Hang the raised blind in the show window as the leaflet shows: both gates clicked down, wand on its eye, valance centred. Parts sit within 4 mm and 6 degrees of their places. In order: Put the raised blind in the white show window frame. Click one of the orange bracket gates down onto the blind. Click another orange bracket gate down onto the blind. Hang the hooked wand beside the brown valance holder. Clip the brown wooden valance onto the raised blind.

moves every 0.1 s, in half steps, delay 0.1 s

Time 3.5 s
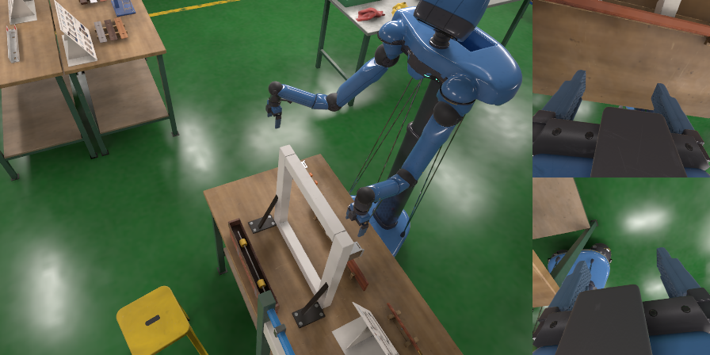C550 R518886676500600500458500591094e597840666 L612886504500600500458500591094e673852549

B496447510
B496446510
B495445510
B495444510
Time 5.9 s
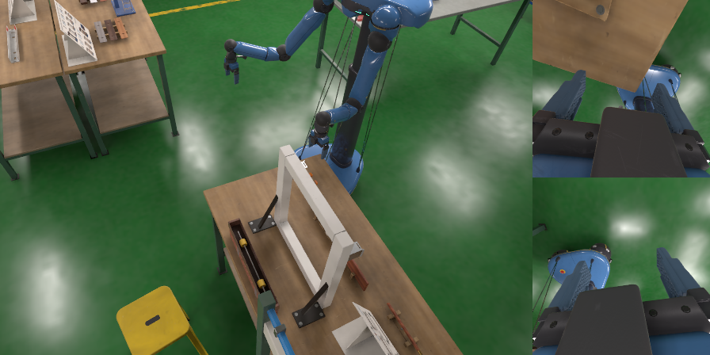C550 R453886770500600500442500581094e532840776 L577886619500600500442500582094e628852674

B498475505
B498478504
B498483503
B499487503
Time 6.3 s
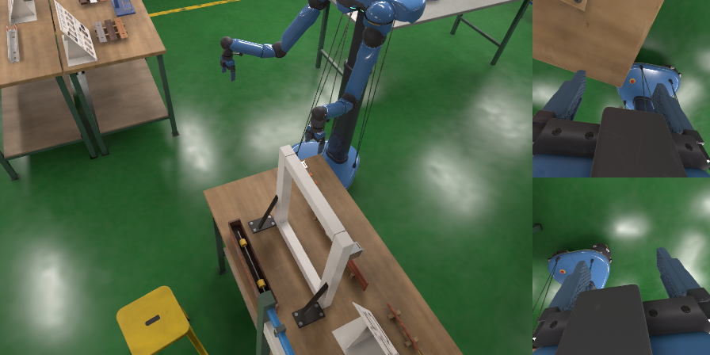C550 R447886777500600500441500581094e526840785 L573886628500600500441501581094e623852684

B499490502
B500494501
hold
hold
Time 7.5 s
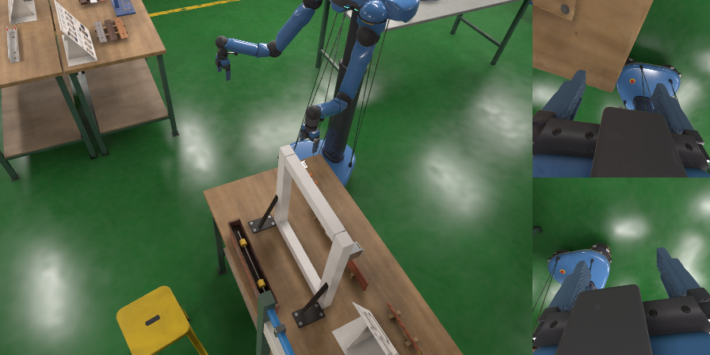C550 R440886778500600500441500581094e518841786 L566886628500600500441500581094e616852686

B517497499
B519497499
B520496498
B522495498
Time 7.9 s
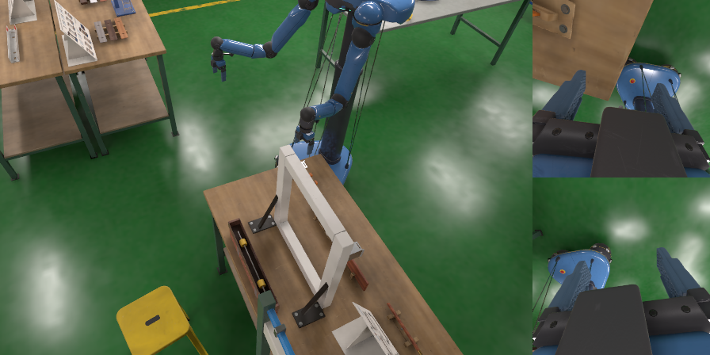C550 R432886774500600500441500581094e511841783 L558886624500600500441500581094e608852682

B524495498
R500500500 B525495498
B526495498
B528495498
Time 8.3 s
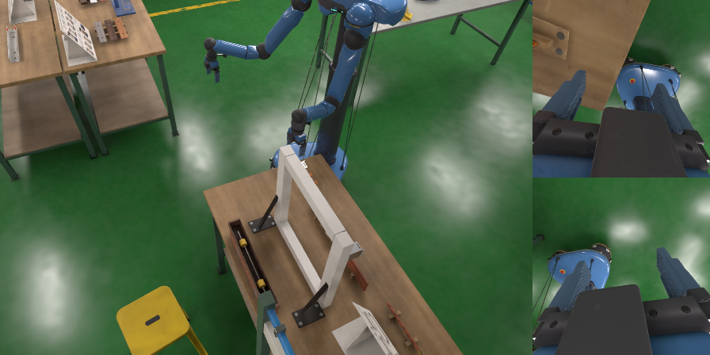C550 R424886772500600500442500581094e502840779 L548886621500600500442500581094e598852678

B529495497
B530494497
B531494498
B532494498
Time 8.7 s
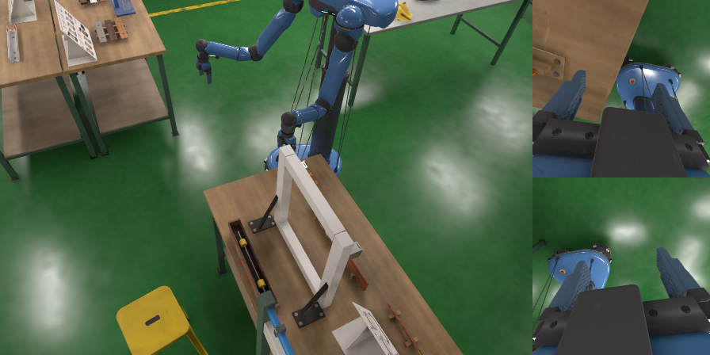C550 R412886767500600500442500582094e490841774 L535886616500600500442500582094e586852672

B533494497
B534493497
B535493497
B535493497
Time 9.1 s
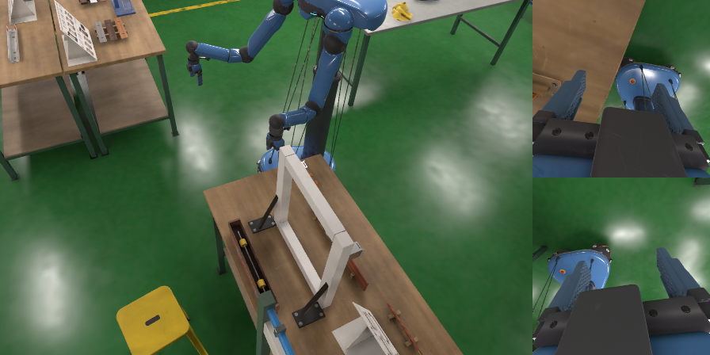C550 R397886762500600500443500582094e477841769 L519886609500600500443500582094e571852666

B536493497
B537493497
B537493497
B537493497
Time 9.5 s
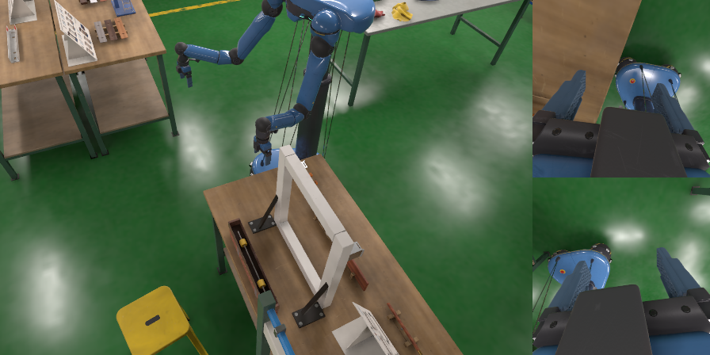C550 R382886757500600500444500583094e462841763 L502886603500600500444500583094e556852660

B538493497
B538493497
B538493497
B538493497
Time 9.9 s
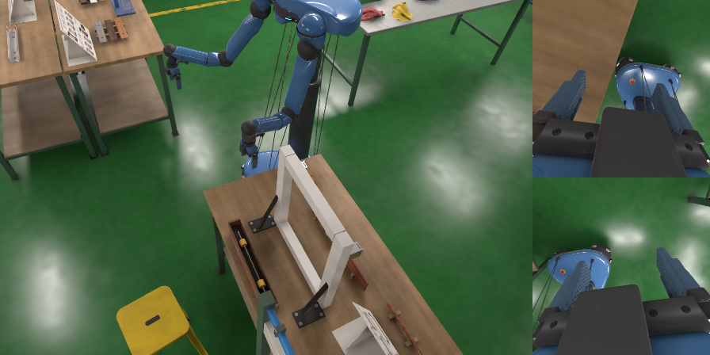C550 R366886752500600500445500583094e447840757 L485886597500600500445500583094e539852653

B538493497
B537493497
B537493497
B537493497
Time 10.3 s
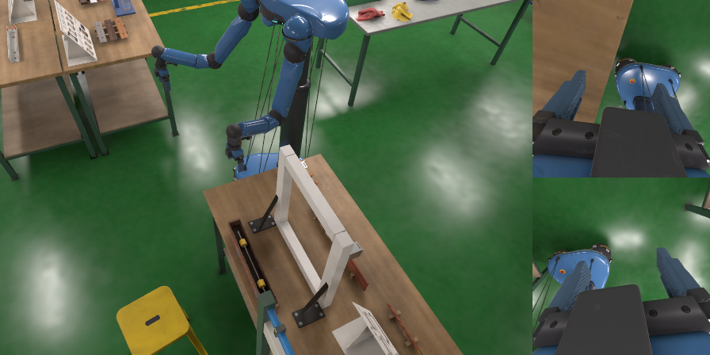C550 R351886747500600500445500584094e431840752 L468886590500600500445500584094e523852646

B537493497
B536493497
B535493497
B534493497
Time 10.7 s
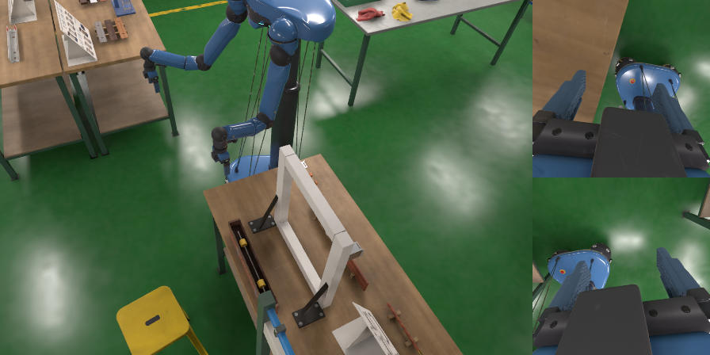C550 R335886742500600500446500584094e416841746 L452886585500600500446500584094e507852640

B534493497
B533494497
B532494497
B531494498
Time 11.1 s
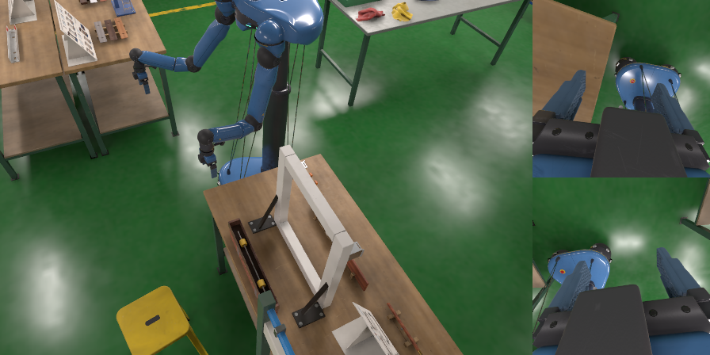C550 R322886738500600500447500585094e402840741 L436886580500600500447500585094e492852634

B530494498
B528495497
B527495497
B526495498
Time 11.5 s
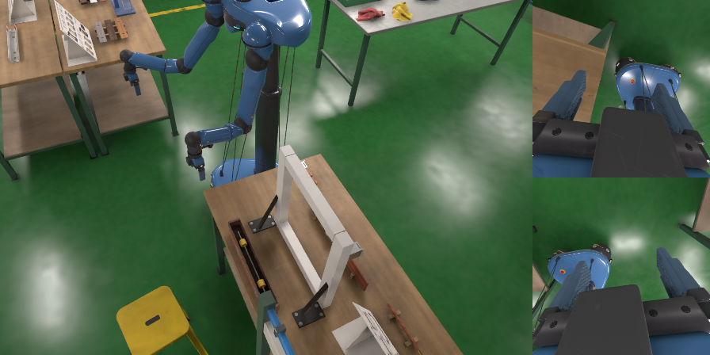C550 R309886735500600500448500585094e390841737 L423886575500600500448500585094e478852629

B524495498
B523496498
B521496499
B520496499
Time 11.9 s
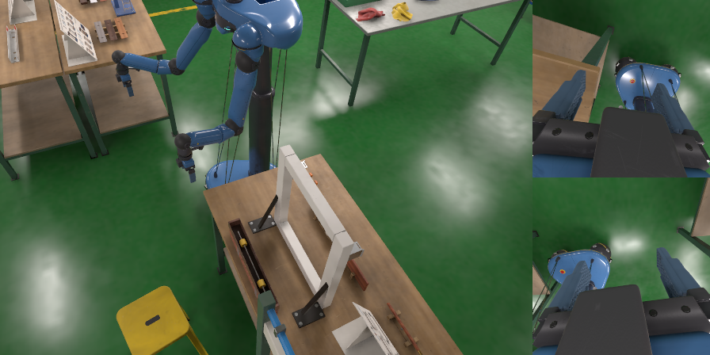C550 R299886732500600500448500585094e379841734 L412886572500600500448500586094e467852626

B518496498
B517497498
B515497499
B513498499
